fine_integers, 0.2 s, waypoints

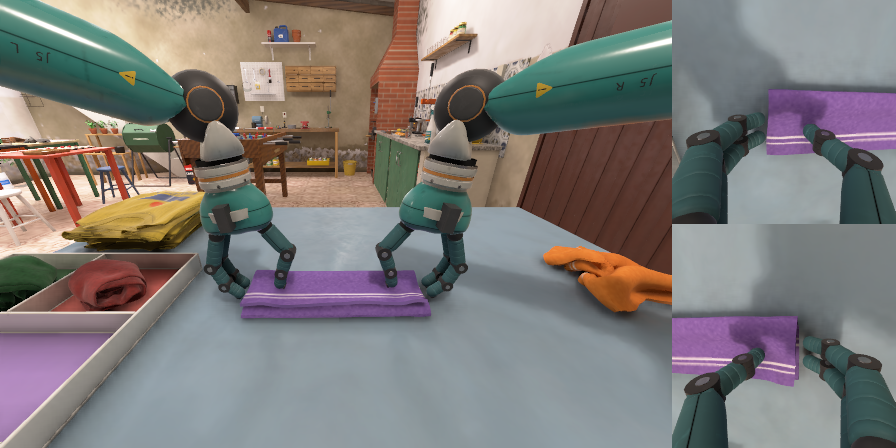R 494 -114 29, 0 14 -99, 0 -99 -14, 42, tips 0 -30 145, 12 29 147, -12 29 147. L 493 113 28, 0 -14 -99, 0 -99 14, 42, tips 0 30 146, 12 -29 147, -12 -29 147. Base. Head 0 24. Camera 201 0 252, 91 0 -41, 0 -100 0
49385,-11427,2933,-30014,-17,-13,4168,0,-3006,14546,1151,2875,14655,-1152,2869,14656,49251,11342,2849,30047,-21,-1,4166,0,3007,14566,1151,-2870,14655,-1152,-2870,14676,0,0,0,-12,4191

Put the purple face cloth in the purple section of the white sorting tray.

49384,-11388,2562,-30018,-18,-10,4124,0,-3017,14542,1151,2886,14648,-1152,2880,14650,49252,11334,2445,30048,-27,-3,4126,0,3018,14562,1151,-2881,14649,-1151,-2880,14670,-4,9,1,-12,4185
